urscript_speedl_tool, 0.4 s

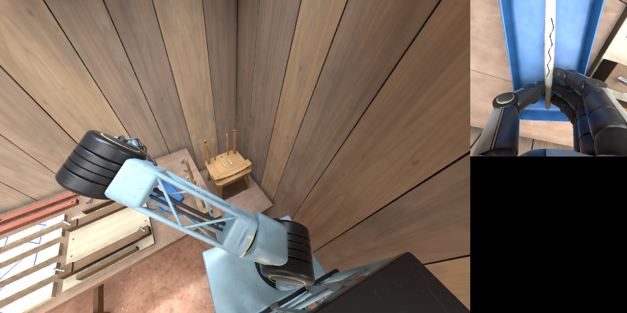R -485 794 532, 0 100 0, -69 0 -73, 8, tips 0 -17 175, 30 15 177, 0 15 178, -30 15 177. Camera 1161, 0 73 68, 100 0 0

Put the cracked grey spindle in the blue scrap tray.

speedl(in_tool([-0.001, 0.001, 0.020, 0.00, 0.00, 0.00]), a=5)
rq_move(255)
set_thumb([0.000, 0.000, 0.000])
set_index([0.000, 0.000, 0.000])
set_middle([0.000, 0.000, 0.000])
set_ring([0.000, 0.000, 0.000])
